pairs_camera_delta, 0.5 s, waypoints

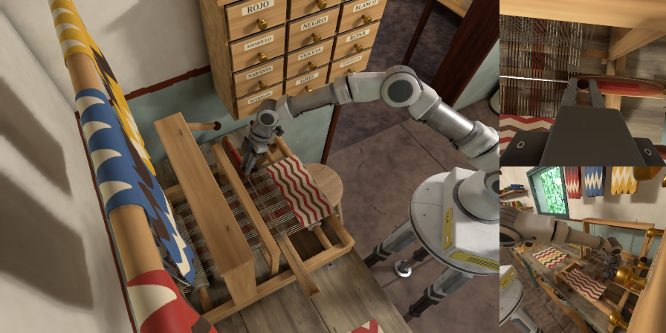R -15 6 1118, -29 66 69, -45 -73 51, 18. Camera 1976, -4 -54 -84

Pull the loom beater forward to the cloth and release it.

position x=+9 y=-24 z=-48 rotation rx=+0.4 ry=-0.2 rz=+0.7 grip=+14
